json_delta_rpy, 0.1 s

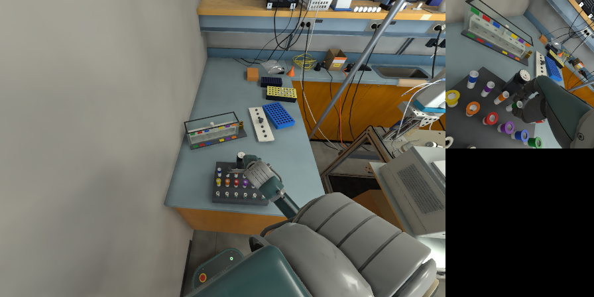R 372 -296 91, 4 -1 -100, 85 -52 4, 10, tips 15 33 125, 24 56 126, 6 58 126, -10 40 66, -22 39 60. Base. Head -29 54. Camera 115 -39 742, 52 -28 -81, -48 -88 0

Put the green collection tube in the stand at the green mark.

{"arm": {"position": {"x": 0.2, "y": -0.2, "z": 10.8}, "rotation": {"roll": -0.2, "pitch": 0.2, "yaw": 0.2}, "grip": 0.00, "thumb": {"thumb_x": 1.0, "thumb_y": 6.7, "thumb_z": -2.4}, "index": {"index_x": -0.5, "index_y": -2.9, "index_z": -1.0}, "middle": {"middle_x": 0.0, "middle_y": -3.0, "middle_z": -0.9}, "ring": {"ring_x": 0.1, "ring_y": -0.1, "ring_z": -1.9}, "little": {"little_x": 0.7, "little_y": 0.1, "little_z": -1.6}}}
